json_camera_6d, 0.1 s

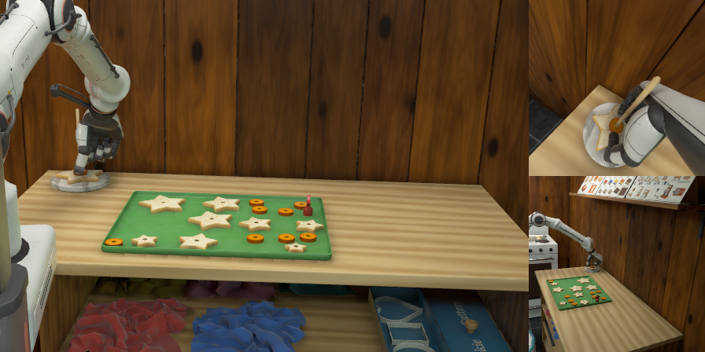R -473 -9 1823, -28 95 16, -11 -20 97, 28, tips 23 32 155, 24 100 156, 9 62 103, -14 58 90, -31 57 80. Base. Camera 573, 3 -96 -29
{"arm": {"position": [-0.473, -0.009, 1.823], "rotation": [-0.953, -0.258, -0.161, -0.110, -0.201, 0.973], "gripper": 0.028, "thumb": [0.023, 0.032, 0.155], "index": [0.024, 0.100, 0.156], "middle": [0.009, 0.062, 0.103], "ring": [-0.014, 0.058, 0.090], "little": [-0.031, 0.057, 0.080]}, "base": [0.000, 0.000, 0.000]}

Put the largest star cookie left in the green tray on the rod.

{"arm": {"position": [-0.473, -0.009, 1.823], "rotation": [-0.953, -0.258, -0.161, -0.110, -0.201, 0.973], "gripper": 0.028, "thumb": [0.023, 0.032, 0.154], "index": [0.024, 0.101, 0.156], "middle": [0.009, 0.062, 0.104], "ring": [-0.014, 0.058, 0.093], "little": [-0.030, 0.056, 0.084]}, "base": [0.000, 0.000, 0.000]}
